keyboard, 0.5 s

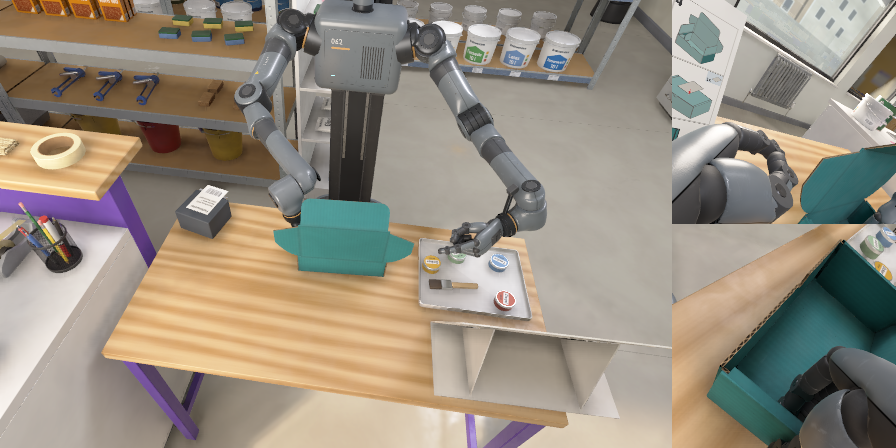R -67 919 770, -31 95 1, 95 31 -2, 5, tips 15 36 123, 24 58 124, 6 58 123, -13 56 120. L 318 783 694, -88 33 33, 33 -7 94, 0, tips 36 -77 95, 30 -110 121, 6 -40 65, -13 -38 60. Base. Camera 1752, 3 73 68, 100 -3 0

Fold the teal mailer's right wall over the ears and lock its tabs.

R> d4 f1 w2 k1 l3 z5 thumb -3 -31 13 index 2 22 9 middle 0 7 2 ring 0 4 0 L> a39 f15 s7 q3
